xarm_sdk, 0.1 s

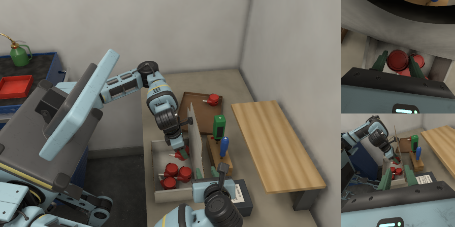R 631 -50 1068, -24 88 -42, 97 26 0, 35. L 536 203 857, 32 11 -94, 31 -95 0, 55. Base. Camera 621 -578 1788, -13 73 -68, 99 16 -2
right.set_servo_cartesian([631.4, -49.6, 1068.3, -180.0, -65.0, 105.0])
right.set_gripper_position(274)
left.set_servo_cartesian([536.1, 202.7, 857.0, -179.7, -19.9, 17.9])
left.set_gripper_position(423)
base.move(0.0, 0.0, 0.0)

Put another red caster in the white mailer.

right.set_servo_cartesian([631.6, -49.6, 1068.2, -179.9, -65.0, 105.0])
left.set_servo_cartesian([537.2, 203.7, 821.0, -179.8, -20.0, 17.9])
left.set_gripper_position(311)
base.move(-0.1, -0.1, 0.0)
